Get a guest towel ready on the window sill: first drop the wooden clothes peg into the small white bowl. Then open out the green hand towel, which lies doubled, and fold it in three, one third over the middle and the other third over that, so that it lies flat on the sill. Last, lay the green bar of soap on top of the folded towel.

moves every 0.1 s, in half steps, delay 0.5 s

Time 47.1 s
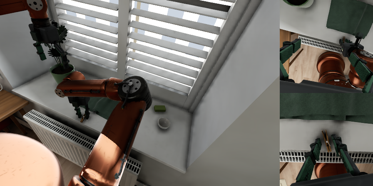C541 R435668378500600500599500490035e507575332 L404594400500600500592500462138e328551363

hold
R500498500
hold
hold
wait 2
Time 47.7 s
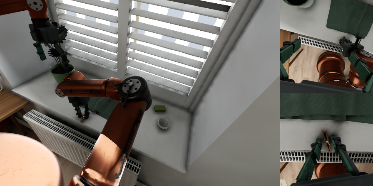C541 R434668378500600500599500490028e507575332 L403594400500600500592500462138e328551363

R499498498500500500497
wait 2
R502490499
R502478499
R500458500
R499442498
R499444498
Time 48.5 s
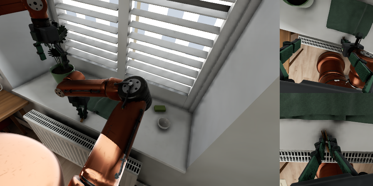C541 R434668378500600500599500490012e507575332 L404594400500600500592500462138e328551363

hold
hold
R500496500
hold
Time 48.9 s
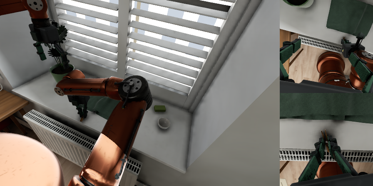C541 R435665378500600500599500490012e507573332 L404594400500600500592500462138e328551363

hold
hold
R502496499
R512480499502502499500
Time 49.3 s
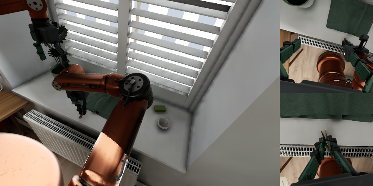C541 R435658378500600500599500490012e507570331 L404594400500600500592500462138e328551363

R527458499506504498500e521466478
R551438498510508497500
R576428497512512497500
R603440496513514496500
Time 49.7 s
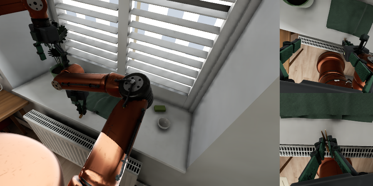C541 R434658378500600500599500490012e507570331 L404594400500600500592500462138e328551363

R619458495513514496500
R629478495513512494500e589484433
R634490495513512494500e586488430
R636496495513512494500
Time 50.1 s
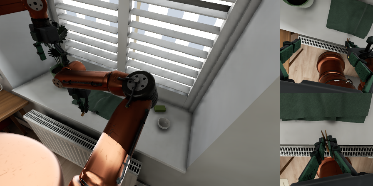C541 R440651378501600503599499487012e510566328 L403594400500600500592500462138e328551363

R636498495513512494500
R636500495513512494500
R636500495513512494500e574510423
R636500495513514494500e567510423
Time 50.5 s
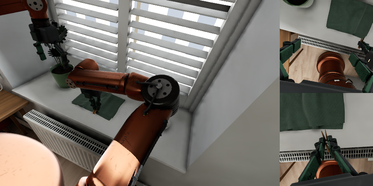C541 R459645378504599511598499479012e524561318 L404594400500600500592500462138e328551363

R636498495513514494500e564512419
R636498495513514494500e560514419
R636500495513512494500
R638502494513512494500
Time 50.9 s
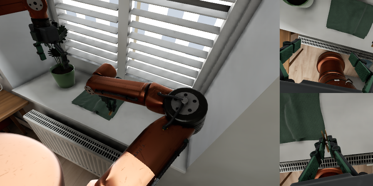C541 R481644377507598518596498473012e538561305 L404594400500600500592500462138e328552363

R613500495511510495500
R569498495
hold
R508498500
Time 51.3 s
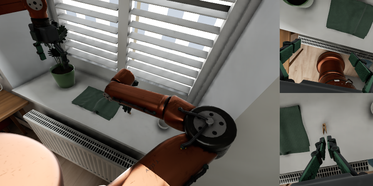C541 R504644376511596525594498465008e549563292 L404594400500600500592500462138e328551363

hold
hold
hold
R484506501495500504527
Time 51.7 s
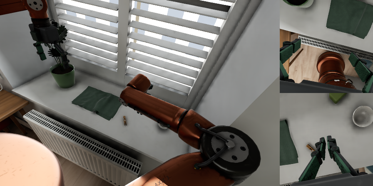C541 R521644376515594530592498461008e557567281 L404594400500600500592500462138e328551363

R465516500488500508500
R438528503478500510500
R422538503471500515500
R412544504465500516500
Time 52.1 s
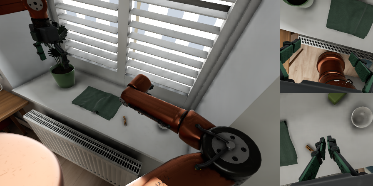C541 R521644376515594530592498460008e557567280 L404594400500600500592500462138e328551363

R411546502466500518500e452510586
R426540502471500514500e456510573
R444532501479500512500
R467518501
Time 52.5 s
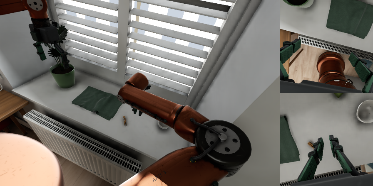C541 R515647376511597522592498460025e555567284 L404594400500600500592500462138e328551363

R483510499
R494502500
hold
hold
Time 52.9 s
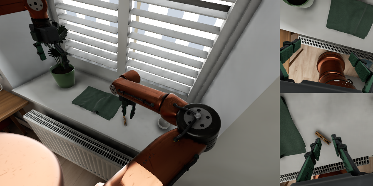C541 R502655377503600504592499460035e548569299 L404594400500600500592500462138e328551363

hold
R500500500500494500500
R500502500500486500500
R500504500500476500500
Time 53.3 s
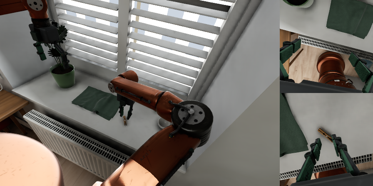C541 R499657377500600500592500461035e545570303 L404594400500600500592500462138e328551363

R500504500500468500500
R500506500500464500500
R501506502500462500500
R501508502500460500500
R501508502500460500500e499506504
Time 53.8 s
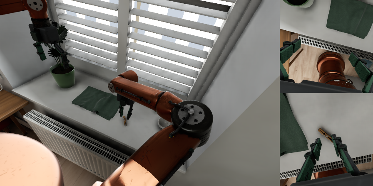C541 R499657377500600500593500463035e545570303 L403594400500600500592500462138e328551363

R498510501500462500500e499506504
R498510501500464500500e499506504
R498514501500466500500e502508501
R500518500500468500500
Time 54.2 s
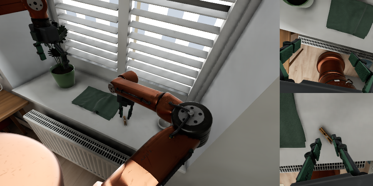C541 R499658377500600500598500482035e546572303 L404594400500600500592500462138e328551363

R500528500500476500500
R500534500500484500500
R500528500
R499516498
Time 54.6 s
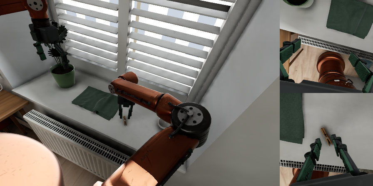C541 R499659378500600500600500504035e546573304 L404594400500600500592500462138e328551363

hold
hold
hold
hold
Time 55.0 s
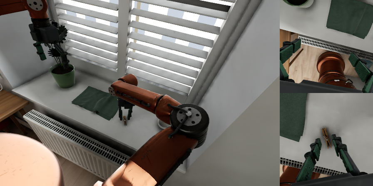C541 R499663378500600500598500519035e546576305 L404594400500600500592500462138e328551363

R500502500
R500506500
R500510500
R500514500502498499500
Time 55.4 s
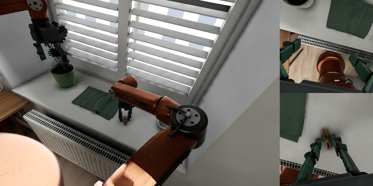C541 R498666378500600500598500520035e546577305 L404594400500600500592500462138e328551363

R500514500
R499514498
R499514498
R500500500
hold
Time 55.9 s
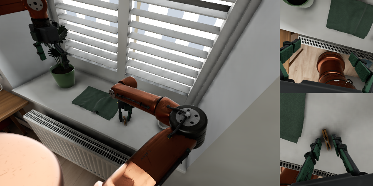C541 R498667378500600500598500520035e546577305 L404594400500600500592500462138e328551363

hold
hold
hold
hold
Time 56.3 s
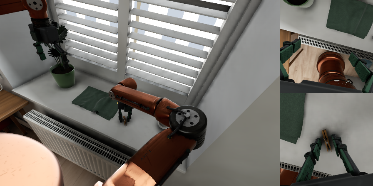C541 R498668378500600501598500521035e546578305 L403594399500600500592500462138e328551363

R499498498500500500490
R499498498500500500490
R499498498500500500490
R500498500500500500478
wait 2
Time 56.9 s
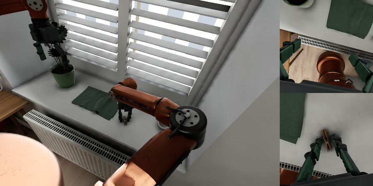C541 R498668378500600500598500521035e546578305 L404594400500600500592500462138e328551363

hold
hold
hold
hold
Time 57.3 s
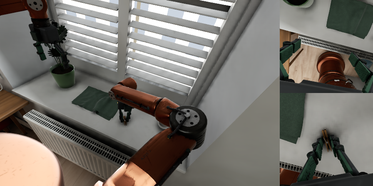C541 R498668378500600500598500521025e546578305 L404594400500600500592500462138e328551363

hold
hold
R499498498500500500497
hold
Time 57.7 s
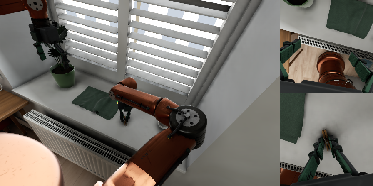C541 R498668378500600500598500521014e546578305 L404594400500600500592500462138e328551363

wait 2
R500494500
R502482499
R500466500
R500448500
R499442498
R500456500
hold
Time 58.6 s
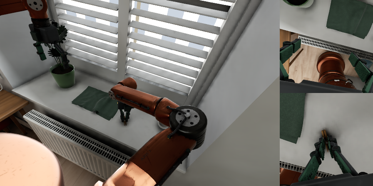C541 R498668378500600500598500521012e546578305 L404594400500600500592500462138e328551363

hold
hold
R499498498
hold
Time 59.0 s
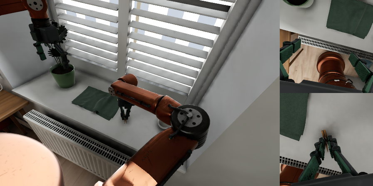C541 R499661378500600500598500521012e547575304 L404594400500600500592500462138e328551363

R508484498498498499500
R522464498493494496500e493480498
R547440497486486494500
R574426496479480491500
R600434493474476489500
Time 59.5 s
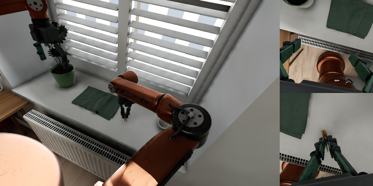C541 R498658378500600500598500521012e546574304 L404594400500600500592500462138e328551363

R621452493473476487500e493492504
R633472491473474487500e494500508
R639488492473476487500
R643498491473476487500
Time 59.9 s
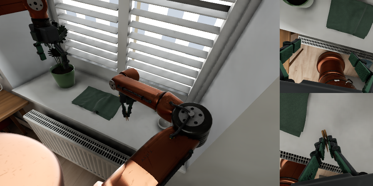C541 R502653377502600497597499524012e546572303 L404594400500600500592500462138e328551363

R643506491473476487500
R643512491473476487500e493524519
R637518492475476486500
R618522491478478488500
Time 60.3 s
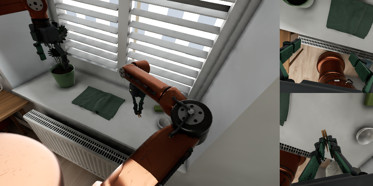C541 R520644377509598484593498537012e545570304 L404594400500600500592500462138e328551363

R594524494482482488500
R563518495489488491500
R533510499494492493500
hold
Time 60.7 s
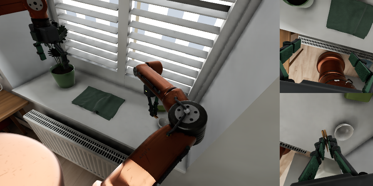C541 R543645375518594471587499550012e544574306 L404594400500600500592500462138e328551363

hold
hold
hold
R497516497
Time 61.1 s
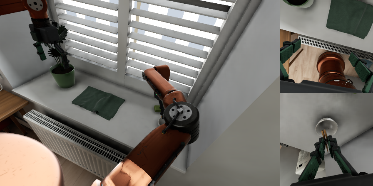C541 R560648374526589463581501559012e543579309 L404594400500600500592500462138e328551363

R495532495
R492544494
R493542496
R495528497
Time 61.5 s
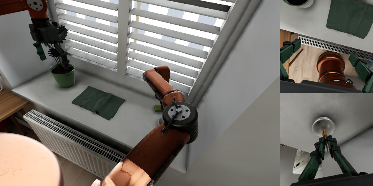C541 R561649374528588462580500560012e543579310 L404594400500600500592500462138e328551363

R498514499502500499514
hold
hold
hold
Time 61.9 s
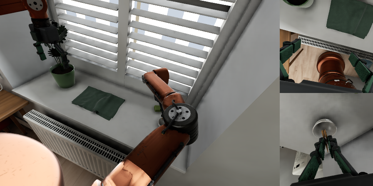C541 R561653374528588462580500560012e544581310 L404594400500600500592500462138e328551363

hold
hold
hold
hold
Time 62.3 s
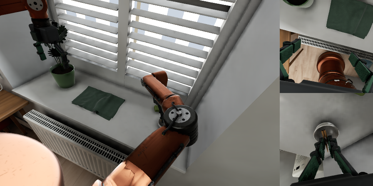C541 R560657374528588463580499560012e544583310 L404594400500600500592500462138e328551363

R499498498
hold
R499496498
hold
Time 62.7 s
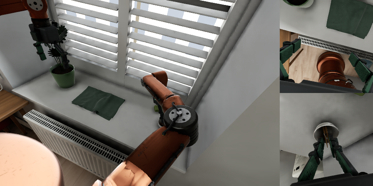C541 R560657374528588463580499560022e544582310 L404594400500600500592500462138e328551363

R500498500
hold
hold
R482482501502508501500e494484500 L503522503500500500460
R462462505507518502500 L507546510500500500460
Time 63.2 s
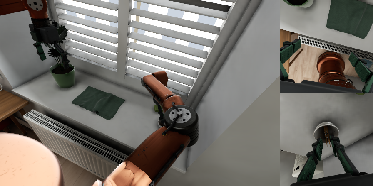C541 R560656373528588463580499560026e544582309 L404594400500600500592500462138e328551363

R428446510513530503500 L511580518498500501460
R400444514518538503496 L515604525498500501460
R378458516519542503500e486464502 L518620528498500501460e507532525
R364474518519544503500e481468505 L518628528498500501460e511534526
R357488518519544503500e478474510 L518628528500500500460e513534525
R355494518518544505500e479478512 L519630530500500500460e517540531
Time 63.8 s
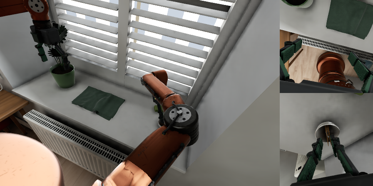C541 R558654374527589463582499557026e544580309 L404597400500600500592500462131e328552363

R354498519518544505500e477482513 L519630530500500500460e521540529
R354498519518544505500e475482515 L521630529498500499460e526542532
R354498519520544505500e473482516 L519626530499500498460e527542530
R356502520520544505500e471482516 L518622528499500498462e529542529
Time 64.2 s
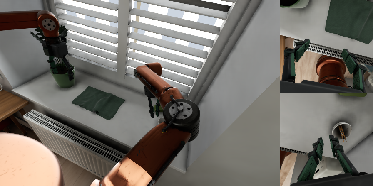C541 R540647377518593468593494537022e542575309 L407615405499600498592500462096e330557368

R356510520520544505500e470486519 L515600523
R360520519520546505500e467488522 L511578518500500500500
R366536517520546505500e466496526 L507546510
R376546517520544505500e468500526 L504522505
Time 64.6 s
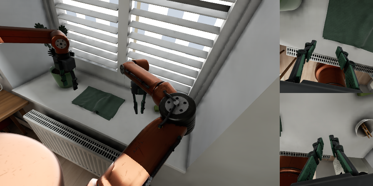C541 R516646380510596475599493512022e538571312 L410637410498600497592501462059e334563373

R399550512518536505500
R426546509514528504500
R456530506509518504500
hold
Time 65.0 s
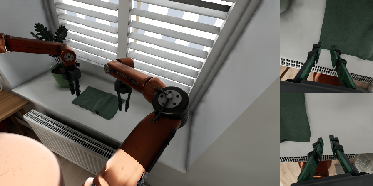C541 R492648383503599485599495486022e532569315 L413655414498600497592500462023e338570377

hold
hold
hold
hold
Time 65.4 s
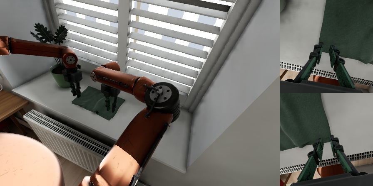C541 R474656386499600494594499465022e527569319 L413658415498600497592500462021e339571378

hold
R496508487 L495506483500498500500
R493516475500502500500 L488514464500494500500
R487526460 L481524441499490498500
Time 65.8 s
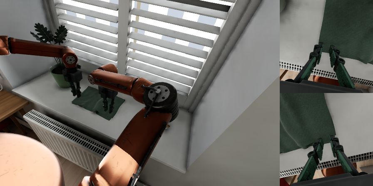C541 R472658386498600497592500461022e527570320 L413658415498600497592500462021e339571378

R485534454500504500500 L477532432499488498500e462498484
R487540460 L482538443
R492540473 L488538464500494500500
R496530487 L495530483
R498518494500500500500
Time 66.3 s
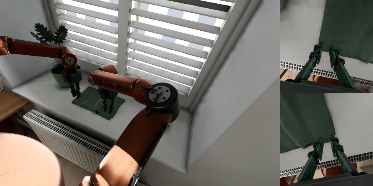C541 R471659385498600497592500461022e527570320 L413659413498600497593500463021e338571378

R499504498 L499504496
hold
hold
hold
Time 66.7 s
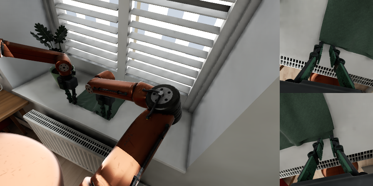C541 R469664379498600497591500459022e529571319 L410665403499600497595500468021e333571376

R500500500 L499500498
R499502498 L499502498
R499506498 L499506498
R499508498 L499508498
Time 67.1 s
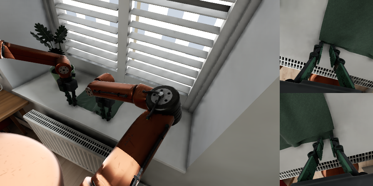C541 R469667378498600497591500459022e529572319 L409667403499600497595500468021e333572376

R499508498 L499508498
R499508498 L500508500
R498508499500500500494 L502508499500500500495
R496506501 L504508499
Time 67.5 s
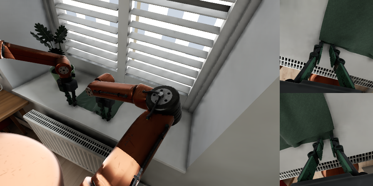C541 R469667378498600497591500459022e529572319 L409667402499600497595500468021e333572376

R494506502500500500490 L505506496498500501490
R494506502 L505504496
R492506502500500500494 L507504496500500500494
R490506503498500501495 L509506495500500500494
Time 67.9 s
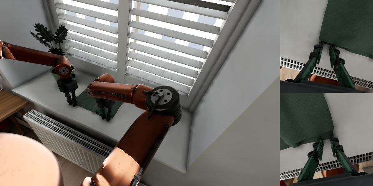C541 R469668378499600497591500459022e529572319 L409668402499600497595500468021e333572376

R490504503 L510504497
hold
R496504501
R498504501500500500500
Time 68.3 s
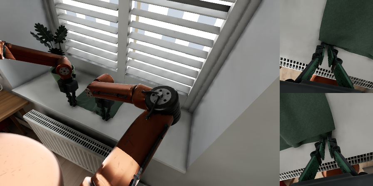C541 R468668378499600497591500459010e529572320 L410668402499600497595500468010e333573377

L501504498
hold
hold
hold
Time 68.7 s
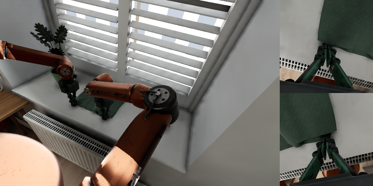C541 R467668379499600497591500459003e528573321 L411668402499600497595500468002e335573377

R501480498 L500480500500502500500
R501454498502498499500 L501452502502506499500
R503416495504498499500 L503414503502508499500
R502386493506496498500 L502384501504510499500
R505370488e502434464 L501370498504510499500e489456476
R506364484501496498500 L502364491e489454474
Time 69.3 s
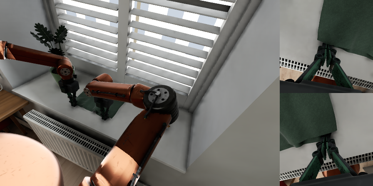C541 R467668379499600497591500459003e527573321 L412668401499600497595500468002e335573377

R508362477 L502362485502506499500e490454474
R509362473 L502362479e490456474
R510364468502500499500 L503364472502502499500e492456473
R511364464 L503364466502500499500e497456474
